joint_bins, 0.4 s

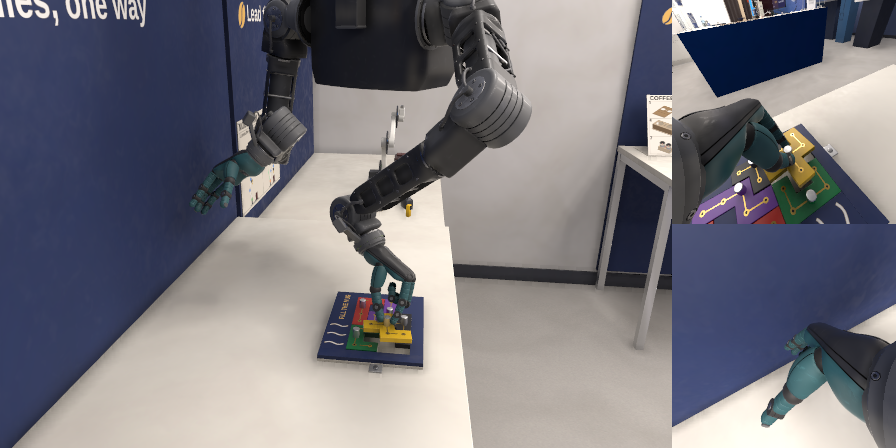R joints 3 11 -46 118 -40 -108 150, 438 -120 237, 74 8 -67, -11 -97 -24, 96, tips 15 -12 123, 21 106 124, 4 106 125, -13 107 122. L joints 64 35 -126 106 41 -97 -148, 345 274 63, 40 14 -91, 32 -95 0, 3, tips 16 -32 125, 16 -57 126, 7 -44 67, -10 -42 60. Torso joints 528. Base. Camera 1133 775 589, -73 -59 -34, -62 78 -1

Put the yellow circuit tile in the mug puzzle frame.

128 128 128 128 128 128 128 255 128 128 128 128 128 128 128 128 128 128 128 128 124 124 127 120 127 132 128 0 128 128 128 128 128 128 128 128 128 128 128 128 128 128 128 128
